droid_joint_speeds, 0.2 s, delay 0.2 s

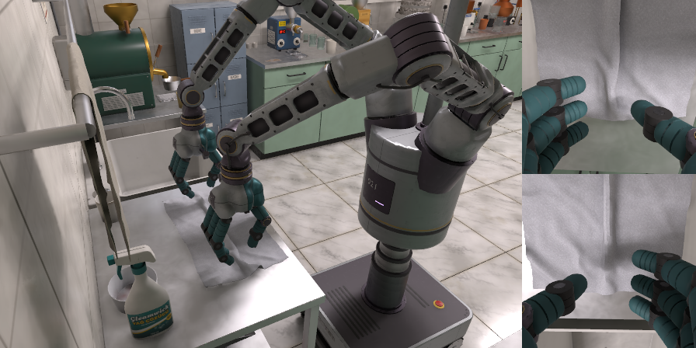R joints -6 49 -22 89 -5 41 -7, 749 -307 943, 1 0 -100, 100 4 1, 61, tips 0 -46 232, 37 43 235, 0 44 235, -37 43 235. L joints 8 56 26 90 -55 54 49, 742 66 941, 2 0 -100, -100 -3 -2, 61, tips 0 46 232, 37 -43 234, 0 -43 235, -37 -43 235. Torso joints 177. Camera 1034 856 1695, -36 -78 -52, -91 42 0

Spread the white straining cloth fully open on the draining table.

[0.03, -0.01, 0.03, -0.05, 0.02, 0.07, -0.03, 0.69, 0.000, 0.000, 0.000, 0.000, 0.000, 0.000, 0.000, 0.000, 0.000, 0.000, 0.000, 0.000, 0.00, -0.01, 0.00, 0.00, 0.01, 0.01, -0.01, 0.70, 0.000, 0.000, 0.000, 0.000, 0.000, 0.000, 0.000, 0.000, 0.000, 0.000, 0.000, 0.000, 0.000]
